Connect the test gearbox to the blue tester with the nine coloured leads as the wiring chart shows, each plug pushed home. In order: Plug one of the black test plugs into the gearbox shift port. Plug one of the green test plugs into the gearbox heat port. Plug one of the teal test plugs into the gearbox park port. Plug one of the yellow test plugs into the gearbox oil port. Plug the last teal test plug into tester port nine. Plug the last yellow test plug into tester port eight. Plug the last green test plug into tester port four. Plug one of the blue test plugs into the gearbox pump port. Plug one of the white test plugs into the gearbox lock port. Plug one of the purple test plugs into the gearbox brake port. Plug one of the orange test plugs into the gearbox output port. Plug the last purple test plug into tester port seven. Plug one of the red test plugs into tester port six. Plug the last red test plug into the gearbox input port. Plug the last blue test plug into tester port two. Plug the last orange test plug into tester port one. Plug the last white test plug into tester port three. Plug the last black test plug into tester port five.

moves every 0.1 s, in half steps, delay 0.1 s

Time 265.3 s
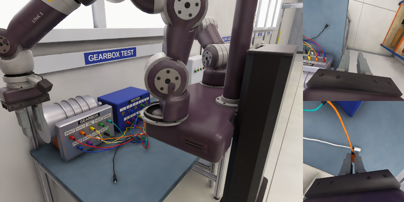C521 R529625541486596524480474594013e546505504 L422568363500600500438500421025e482476365

R474460477501472502500
R472456468496464495500
R471456467495462494500
R472460464495460494500
R473464463497460492500
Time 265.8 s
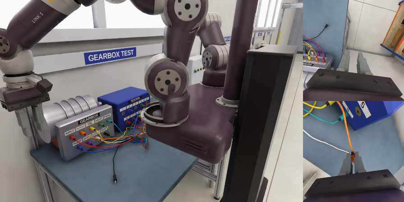C521 R522615537476595522459470586013e545496500 L421568363500600500438500421025e482476365

R473470463497462492500
R472472461498462491500
R469476461498460491500
R470478462499462493500
R470482462499462493500
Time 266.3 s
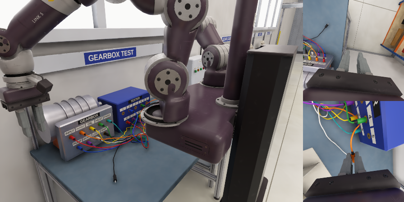C521 R513606527478597511427476565013e538485498 L422568363500600500438500421025e482476365

R469484464499462493500
R469488461499462493500
R469492461502462493500
R469494463502462493500
R469496463502462493500
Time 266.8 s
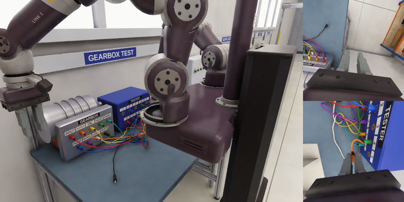C521 R506604518481598505410481539013e532483493 L421568363500600500438500421025e482476365

R468500462502462493500
R468502462503462495500
R469502463503462495500
R469502463503462495500
R467502465505462496500
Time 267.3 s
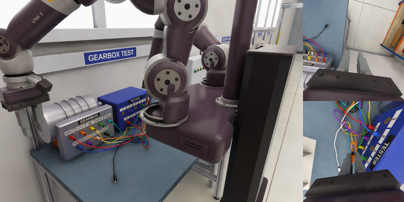C521 R497604509486599502401486505013e524483487 L421568363500600500438500421025e482476365

R467502465506462495500
R468500466506462495500
R468500466505462496500
R470500465506462498500
R470498465506462498500
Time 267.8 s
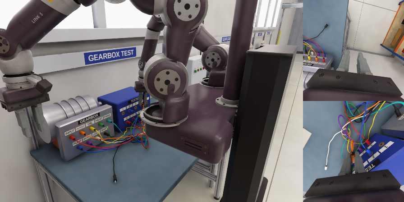C521 R487605499490599503406492467013e516484479 L421568363500600500438500421025e482476365

R470496465506462498500
R468496466506462498500
R468494466507462499500
R470492468507462499500
R470492468507464499500
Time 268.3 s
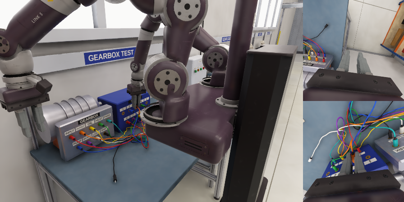C521 R480604491491599506421496439013e512484473 L421568363500600500438500421025e482476365

R471492469507466499500
R481494479504476502500
R494496492501490502500
R502498499
hold
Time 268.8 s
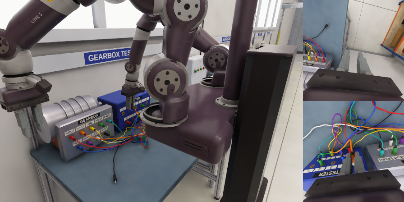C521 R473603485489599508438500422013e509484467 L421568363500600500438500421025e482476365

hold
hold
R498522504
R492546509
R489558511499498498500
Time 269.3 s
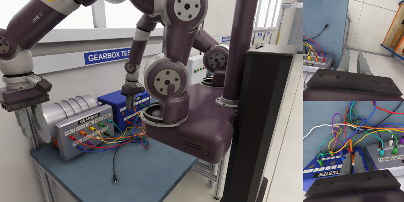C521 R473606486490599508437500422013e507488469 L421568363500600500438500421025e482476365

R487552513
R487534513
R487514513
R489502511
R492500509
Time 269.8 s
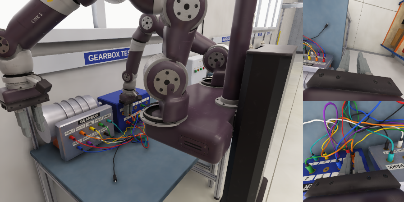C521 R469616489491599507438500421013e503497471 L421568363500600500438500421025e482476365

R492498509
R492498509
hold
R497500505
hold
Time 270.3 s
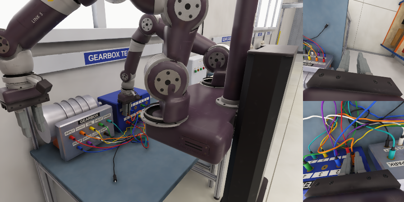C521 R467616490491599507438500421013e503498472 L422568363500600500438500421025e482476365

hold
R493498508
R490498510500502500500
R489498511
R487498513
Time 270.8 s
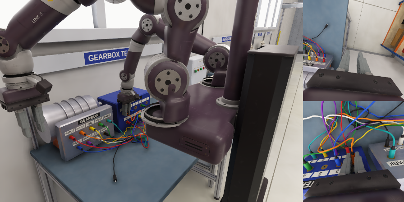C521 R467616491492599506438500422013e503498472 L422568362500600500438500421025e482476365

R486500514
R486500514
hold
hold
hold
R498498504
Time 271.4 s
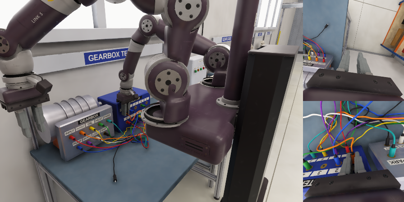C521 R466616491492599506438500422013e502499472 L422568362500600500438500421025e482476365

R504498499
R506498498
R506498498501500502512
hold
hold
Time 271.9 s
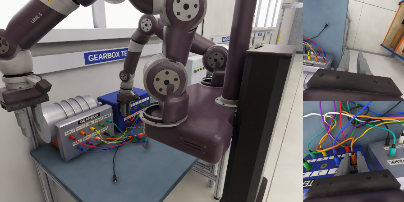C521 R466616491491599508438500422025e503498472 L421568363500600500438500421025e482476365

hold
hold
hold
R509456498
R521418501500504500500
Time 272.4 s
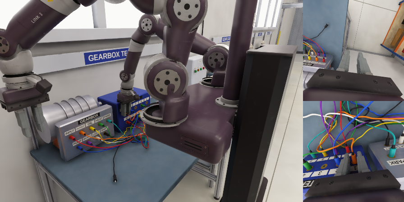C521 R466613491491599508438500422025e504495471 L421568363500600500438500421025e482476365

R545426518502516503500
R569462540504526505500
R579486555507532505500
R576496565508536507500
R576498568509536508500
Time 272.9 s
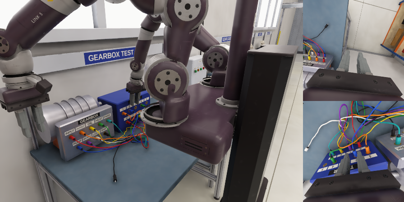C521 R480603499489598513424500435025e512484474 L421568363500600500438500421025e482476365

R574496569511536507500e538492536
R577492569511536504500
R577490572511536504500
R576494570511536504500
R574502569512536503503
